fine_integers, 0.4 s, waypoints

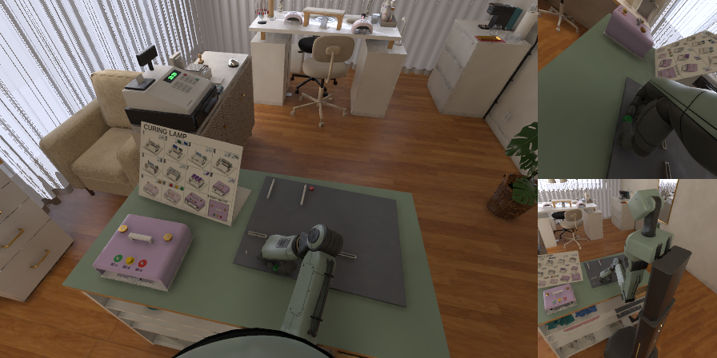R 480 -97 9, 0 0 -100, 59 81 0, 6, tips 22 37 129, 24 71 131, 8 52 89, -13 48 79. Base. Camera 110 -13 816, 69 -11 -72, -16 -99 0
48025,-9707,926,-9726,-29866,11,576,2214,3671,12867,2409,7094,13066,790,5222,8915,-1337,4848,7935,0,0,0

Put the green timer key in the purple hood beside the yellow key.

48031,-9712,1698,-9731,-29872,11,0,2285,4313,12584,2535,6426,12764,796,5154,8209,-1337,4852,7411,14,-1,-2
